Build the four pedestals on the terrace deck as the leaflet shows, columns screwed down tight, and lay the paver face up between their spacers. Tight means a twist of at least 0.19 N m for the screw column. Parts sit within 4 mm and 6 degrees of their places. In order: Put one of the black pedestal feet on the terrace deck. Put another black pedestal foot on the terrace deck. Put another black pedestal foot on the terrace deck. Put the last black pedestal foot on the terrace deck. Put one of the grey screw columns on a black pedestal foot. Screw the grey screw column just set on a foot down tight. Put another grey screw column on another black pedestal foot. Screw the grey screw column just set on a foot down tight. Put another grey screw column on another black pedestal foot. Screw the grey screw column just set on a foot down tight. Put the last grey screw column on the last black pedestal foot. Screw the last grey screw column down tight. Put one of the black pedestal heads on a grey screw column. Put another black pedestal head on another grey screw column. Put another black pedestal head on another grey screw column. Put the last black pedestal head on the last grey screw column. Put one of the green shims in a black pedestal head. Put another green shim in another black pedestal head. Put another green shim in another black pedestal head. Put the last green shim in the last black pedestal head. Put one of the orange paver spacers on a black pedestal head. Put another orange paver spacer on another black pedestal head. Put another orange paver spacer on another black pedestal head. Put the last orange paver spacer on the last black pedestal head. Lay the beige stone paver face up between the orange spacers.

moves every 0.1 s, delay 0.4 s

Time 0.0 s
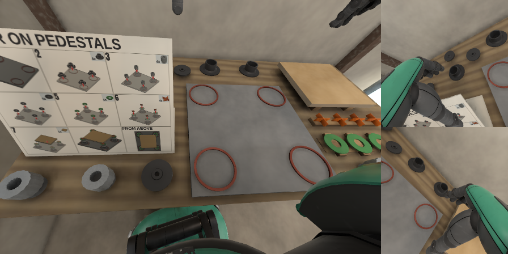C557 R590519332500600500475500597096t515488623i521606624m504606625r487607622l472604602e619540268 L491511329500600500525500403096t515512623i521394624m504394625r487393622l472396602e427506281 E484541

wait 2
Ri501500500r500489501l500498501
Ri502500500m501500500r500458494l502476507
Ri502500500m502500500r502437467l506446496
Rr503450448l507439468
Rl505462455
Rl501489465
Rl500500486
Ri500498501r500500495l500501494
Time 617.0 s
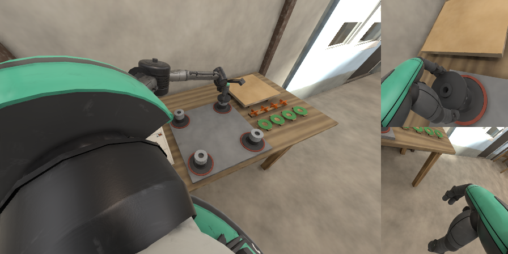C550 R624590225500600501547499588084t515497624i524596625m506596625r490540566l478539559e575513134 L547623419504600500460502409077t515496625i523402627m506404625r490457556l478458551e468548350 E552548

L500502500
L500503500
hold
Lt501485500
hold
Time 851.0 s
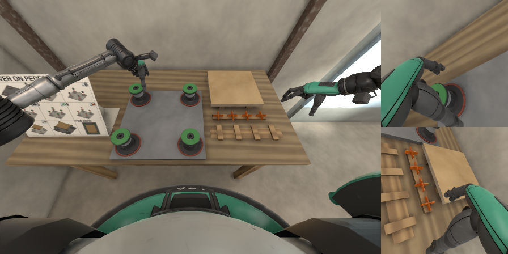C558 R615603346500600500430500572096t515488623i524606624m506606626r490540566l479539559e624542250 L445603387500600500507500400096t516513623i524394624m506394626r490460566l479461560e397549292 E500555

L543498484500515500500
L543497483499515500500
L543499483499514500500
L542502484500513500500
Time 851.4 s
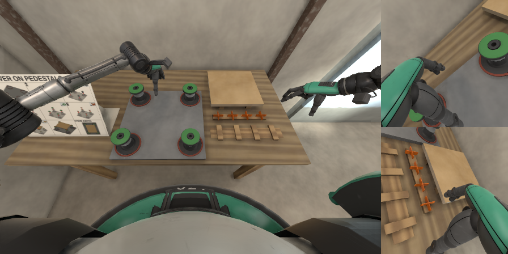C558 R615603346500600500430500572096t515488623i524606624m506606626r490540566l479539559e624542250 L463602379500600500485500401096t516513623i524394624m506394626r490460566l479461560e399550293 E500555

L542505485500513499500
L542508486500513499500e519503509
L543510487500512500500
L544510488500512500500
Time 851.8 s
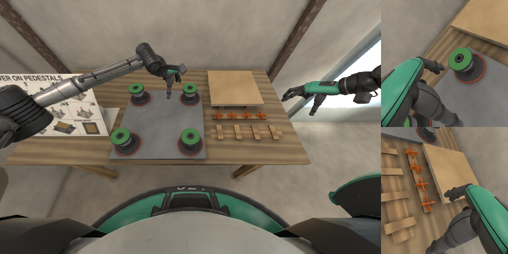C558 R615603346500600500430500572096t515488623i524606624m506606626r490540566l479539559e624541249 L481601372499600499465499406096t516513623i524394624m506394626r490460566l479461560e404551296 E500555

L544510487500512499500
L542509487500511499500
L538508488500510500500
L533508490500509500500
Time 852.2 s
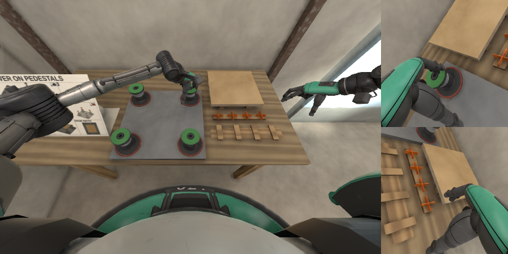C558 R615603346500600500430500572096t515488623i524606624m506606626r490540566l479539559e624542250 L500605366499600500448499415096t516513623i524394624m506394626r490460566l479461560e413553300 E500555

L527506492501508500500e518501504
L521504493501506500500
L513502496500504499500
L507501497
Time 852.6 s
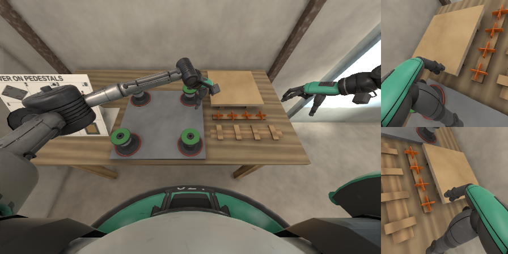C558 R615603346500600500430500572096t515488623i524606624m506606626r490540566l479539559e624542250 L517609361499600499435499424096t516513623i524394624m506394626r490460566l479461560e424556303 E500555

L503500499500501500500
hold
hold
hold
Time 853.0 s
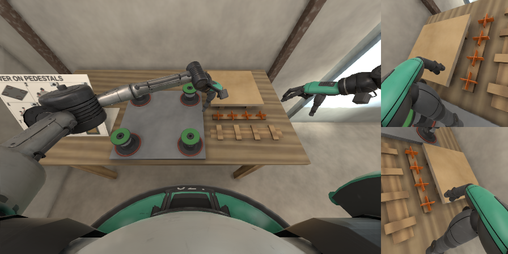C558 R615603346500600500430500572096t515488623i524606624m506606626r490540566l479539559e624542250 L525611358500600499429499430096t516513623i524394624m506394626r490460566l479461560e431556305 E500555

B501496500
B505485501
B508472501
B510468500
B508474499
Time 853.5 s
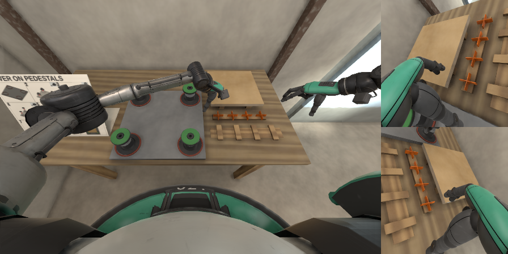C558 R615603346500600500430500572096t515488623i524606624m506606626r490540566l479539559e624542250 L525611358499600500428499430096t516513623i524394624m506394626r490460566l479461560e432556305 E500555

hold
R493495498
hold
hold
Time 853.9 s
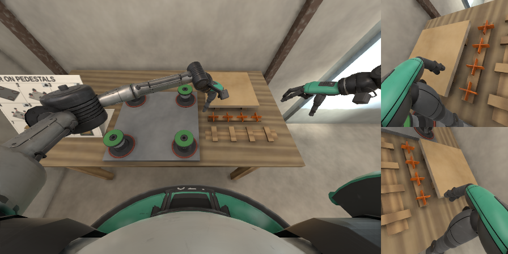C558 R615603346500600500430500572096t515488623i524606624m506606626r490540566l479539559e624542250 L525611358500600500428499430096t516513623i524394624m506394626r490460566l479461560e432557305 E500555

L503501500500500500500
hold
hold
hold
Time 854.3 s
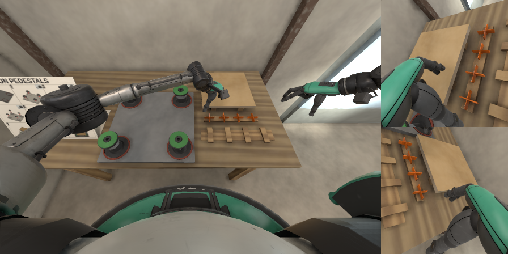C558 R615603346500600500430500571096t515488623i524606624m506606626r490540566l479539559e625542250 L526611359500600500428500430096t516513623i524394624m506394626r490460566l479461560e433556305 E500555

hold
L499499500
L501500500
Li499500500m500508500
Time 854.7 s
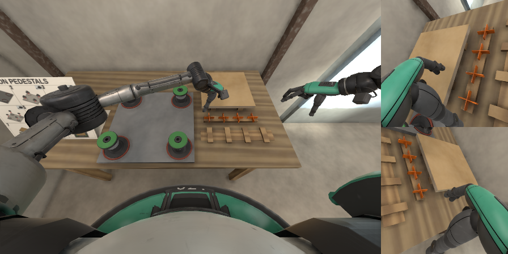C558 R615604346499600500430500572096t515488623i524606624m506606626r490540566l479539559e623542249 L525611358499600500428499430096t516513623i524394624m506394626r490460566l479461560e430557304 E500555

Li496500500m499535493
Li493500499m499556471
Li493500499m500549455
Lm501526462
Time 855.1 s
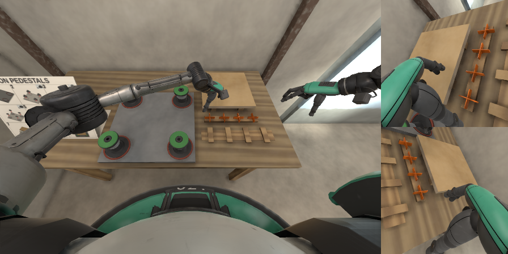C558 R615603346500600500430500572096t515488623i524606624m506606626r490540566l479539559e624542250 L525611358500600500428500430096t516513623i524394624m506394626r490460566l479461560e432557305 E500555

Lm501507481
Lm501502493
Lm500500495
L500500500t500497501i500503500m500500496
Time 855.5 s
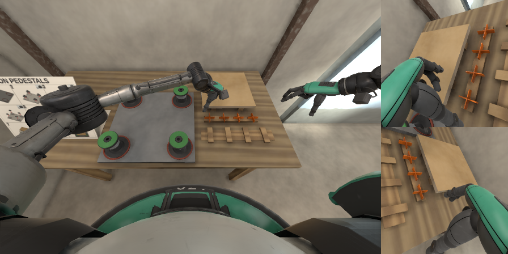C558 R615603346500600500430500572096t515488623i524606624m506606626r490540566l479539559e624542250 L525611358500600500428500430074t516512623i517397625m505450598r490460566l479461560e432557305 E500555

L500502500t500491501i500508500
L500506500t500489501i500510500
L500511500t499489500
L500515500t499488500i499508499
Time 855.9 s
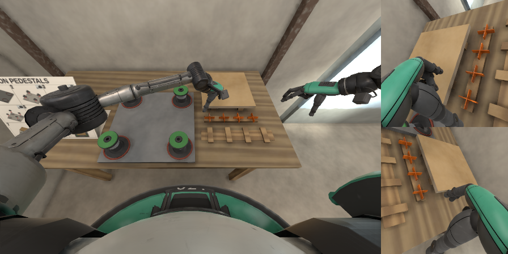C558 R615603346500600500430500572096t515488623i524606624m506606626r490540566l479539559e624542249 L525611358500600500428499430070t516512623i515399625m506457577r490460566l479461560e431557305 E500555

L499517500t500487500i500511500
L499517500t500487500i500511500
L499518499t500488500i500512500
L499518499t500490500i500505500
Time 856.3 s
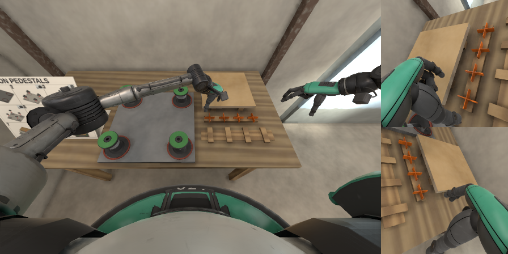C558 R615603346500600500430500572096t515488623i524606624m506606626r490540566l479539559e624542249 L525614358500600500428499430053t516501624i515410626m506457575r490460566l479461560e432558304 E500555

L499518500t500492500i500505500
L500518500t500501500i500504500
L500517500t501496499i501510498m500500498r500500498l500500498
L500515499t500501500i500501500m500499500r499500500l500501500
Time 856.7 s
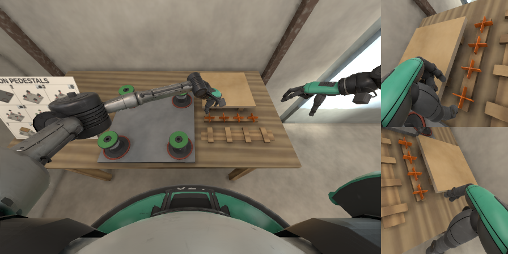C558 R615603346500600500430500572096t515488623i524606624m506606626r490540566l479539559e624542249 L525621358499600500428499430031t515486624i515423626m506457575r490460566l479461560e433561303 E500555

L500511500501499500500t500494499i500504499m500500499r500500499l500500499
L500507500t499499501i499497501m500500501r500500501l500500501
L499504500t500497500i500503500
Lt500501500i500498500
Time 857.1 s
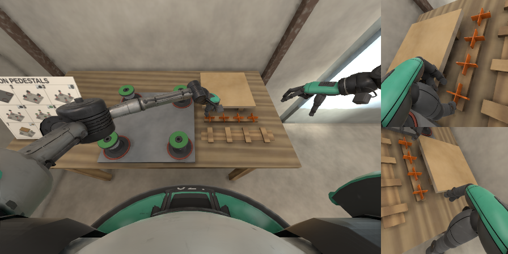C558 R615603346500600500430500572096t515488623i524606624m506606626r490540566l479539559e624542249 L525629358499600500428499430022t515480624i515430625m506457574r490460566l479461559e435564301 E500555

Lt500501500
hold
hold
hold
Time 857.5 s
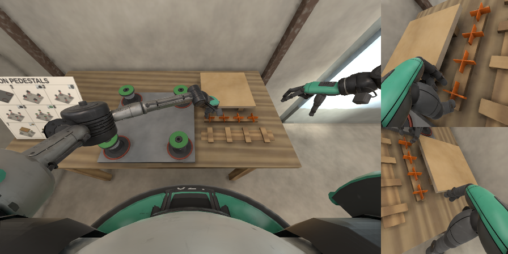C558 R615603346500600500430500572096t515488623i524606624m506606626r490540566l479539559e624542249 L525633358499600500429500430018t515477624i515430625m506457574r490460566l479461560e435566301 E500555

hold
hold
L501500500
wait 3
L500500500
L500502500
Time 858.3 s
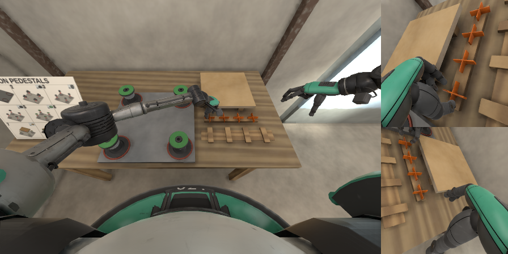C558 R615603346500600500430500572096t515488623i524606624m506606626r490540566l479539559e624542249 L525633358499600500429500430020t515478624i515429625m506457574r490460566l479461560e436566301 E500555

L500504500
L501506501
L501508501
L500509501
L499508500e502500500
L499506500
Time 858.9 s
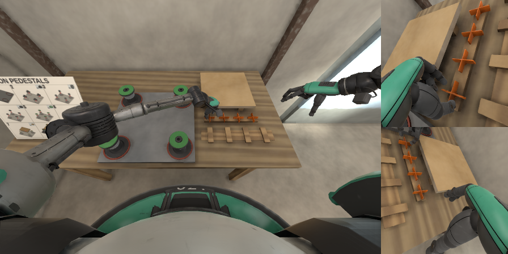C558 R615603346500600500430500572096t515488623i524606624m506606626r490540566l479539559e624542249 L525634358499600500429500430020t515478624i515429625m506457574r490460566l479461560e436566300 E500555

L500504500
L500503499
hold
L500500500
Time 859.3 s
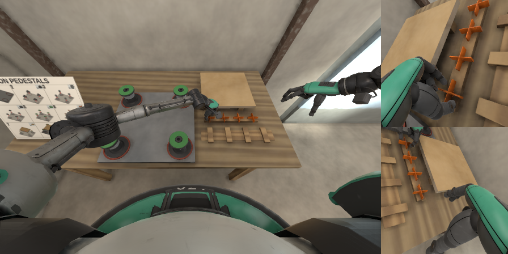C558 R615603346500600500430500572096t515488623i524606624m506606626r490540566l479539559e624542249 L525638359499600500429500430020t515478624i515429625m506457574r490460566l479461560e438567300 E500555

hold
L500500500
Lt500497500i499501500
Lt500495500i499503500
Lt500495500
Lt500495500i500504500
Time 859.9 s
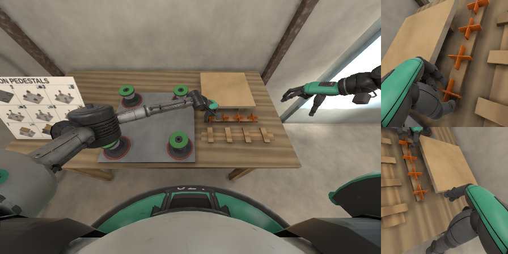C558 R615603346500600500430500572096t515488623i524606624m506606626r490540566l479539559e624542250 L525639359499600500429500430020t515478624i515429625m506457574r490460566l479461560e438567300 E500555

Lt500496500i500504500
Lt500496500i500504500
Lt500496500i500504500
Lt500496500i500504500
Lt500496500i501504500
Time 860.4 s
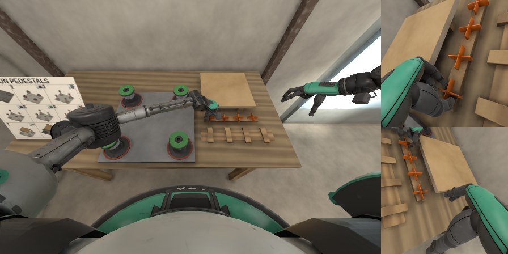C558 R615603346500600500430500572096t515488623i524606624m506606626r490540566l479539559e624542250 L525639359499600500429500430012t515472624i515432625m506457574r490460566l479461560e438567300 E500555

Lt500496500i501504500
Lt500496500i501504500
Lt500501500i500504500
Lt500501500i500504500
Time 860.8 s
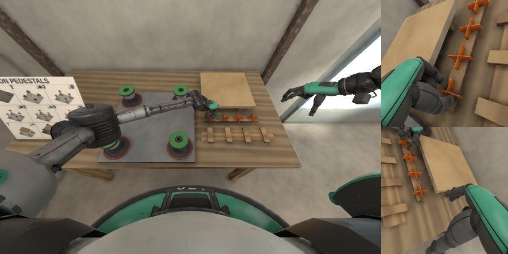C558 R615603346500600500430500572096t515488623i524606624m506606626r490540566l479539559e624542250 L525639359499600500429500430005t515467624i515437625m506457574r490460566l479461560e438567300 E500555

Lt500495499i500503499
Lt500492498i500503499m500500497r500500498l500500498
Lr500500497
Lt501493498i501505498m500500497r500500497l500500497
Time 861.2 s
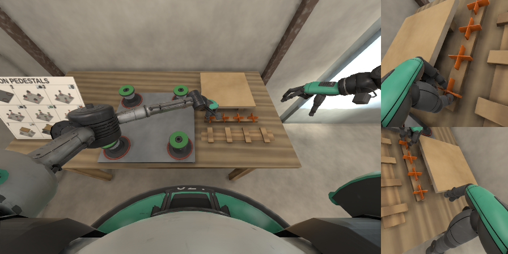C558 R615603346500600500430500572096t515488623i524606624m506606626r490540566l479539559e624542250 L525639359499600500429500430002t515466625i516441626m506457574r490460566l479461560e438567300 E500555

Lm500500497r500500497
Lm500500497l501500498
Lm500500497r500499498l501499498
Lm500500497r500499498
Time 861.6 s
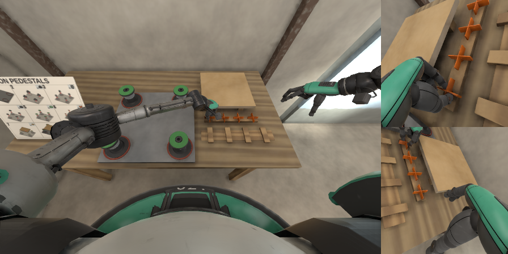C558 R615603346500600500430500572096t515488623i524606624m506606626r490540566l479539559e624542250 L525639359499600500429500430000t515464624i516441626m506456572r490460564l479461558e438567300 E500555

Lt501493498l500499498
Li501506499r500499498
Lm500500499
Ll500500499
Lt501492498i501507498m500499499r499499499
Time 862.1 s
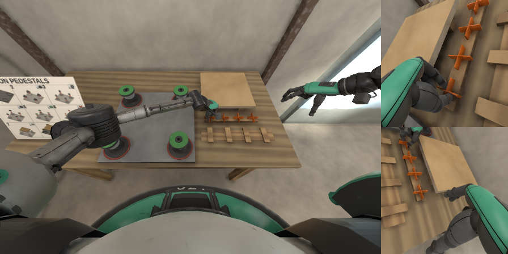C558 R615603346500600500430500572096t515488623i524606624m506606626r490540566l479539559e624542250 L525639359499600500429500430000t515464624i516441625m506456568r490459561l479460555e438567300 E500555

L500499500m500499499l500499499
L500498500m500499498r500499499
L500497500r500499499l500499499
L500495500i501508497r500499499
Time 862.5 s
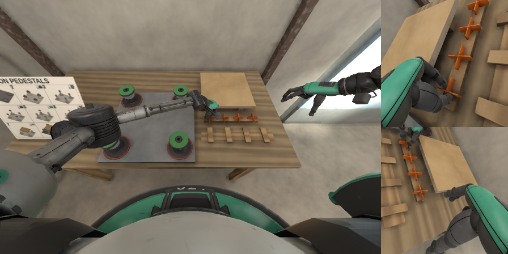C558 R615603346500600500430500572096t515488623i524606624m506606626r490540566l479539559e624542250 L525639359499600500429500430000t515464624i516441626m506456566r490459559l479459554e438567300 E500555

L499493499t501491497m500500499r500500499l500500499
L499492499r500500499
L500491500r500500499
L501491500i501509497m500500499l500500499
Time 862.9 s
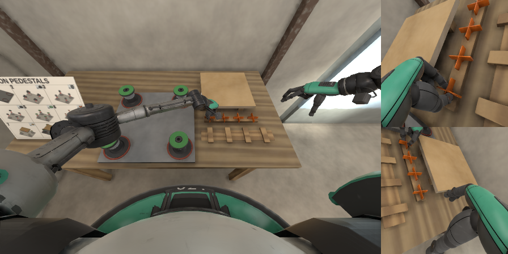C558 R615603346500600500430500572096t515488623i524606624m506606626r490540566l479539559e624542250 L525638359499600500429500430000t515464624i516441626m506455564r490458558l478458553e438567300 E500555

L500491500
L499492500t501491497
L500493500
L501495500
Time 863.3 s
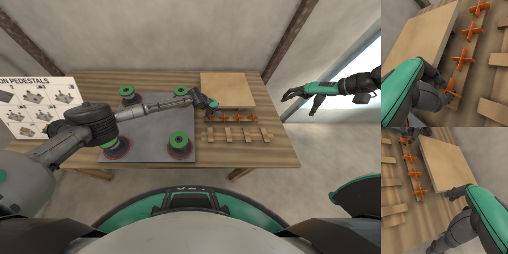C558 R615603346500600500430500572096t515488623i524606624m506606626r490540566l479539559e624542250 L525635359499600500429500430000t515463624i516441625m507455564r490457557l478458552e437566300 E500555

L500496500t501490497i502510497
Lr500499499
hold
Li501511496
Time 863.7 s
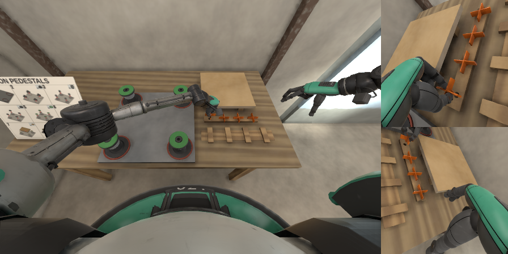C558 R615603346500600500430500572096t515488623i524606624m506606626r490540566l479539559e624542250 L525632359500600500429500430000t515463624i516441625m507455563r490457556l478458551e436565301 E500555

hold
Lt501489497
hold
hold
